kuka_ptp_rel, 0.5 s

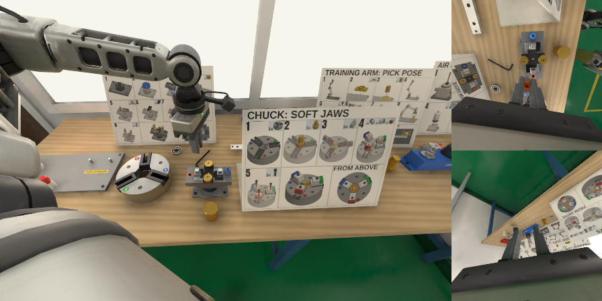R joints 108 117 -68 137 100 -89 21, 280 -411 331, 57 0 -82, 0 100 0, 26. L joints 119 64 -122 122 97 -79 158, 365 268 174, -1 1 -100, -97 -24 1, 13. Torso joints 474. Base. Head 29 46. Camera 111 39 498, 61 34 -72, 48 -88 0

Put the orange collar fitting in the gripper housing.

R: PTP_REL {A1 0.05, A2 -0.16, A3 0.28, A4 -0.29, A5 0.21, A6 -0.29, A7 -0.07}
L: PTP_REL {A1 -12.03, A2 6.87, A3 0.62, A4 4.78, A5 -12.49, A6 4.38, A7 1.37}
L: GRIP(0.0)
SET_torso({t1 -1.9})
SET_base({forward -0.4, left 0.0, turn_left 0.00})
